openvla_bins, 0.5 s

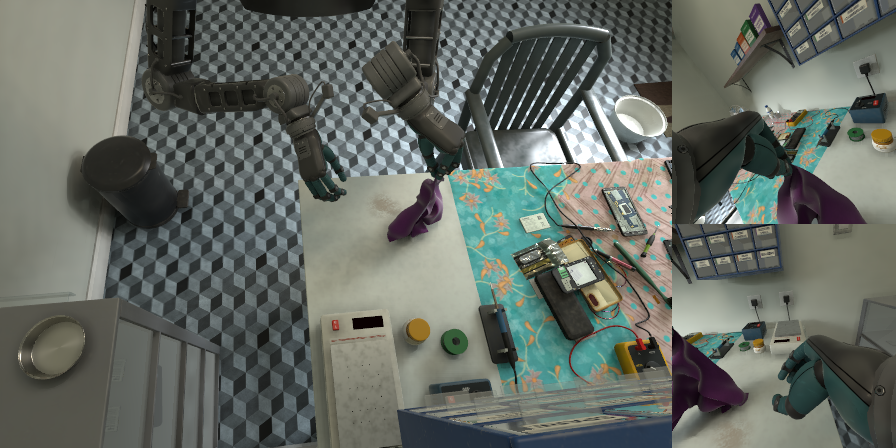R 11 -90 833, 59 47 66, -13 86 -50, 25, tips 16 29 123, 21 68 125, 4 72 125, -12 71 122. L 205 -102 746, 17 62 76, -84 -32 45, 0, tips 13 -41 126, 17 -50 125, 3 -49 127, -12 -47 121. Base. Camera 859, 7 -40 -91

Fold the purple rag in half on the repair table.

120 135 125 125 185 168 83 127 121 130 128 132 129 128 128 129 128 128 128 112 121 40 147 190 138 1 128 125 126 128 129 127 128 129 127 128 128 128 128 128 128
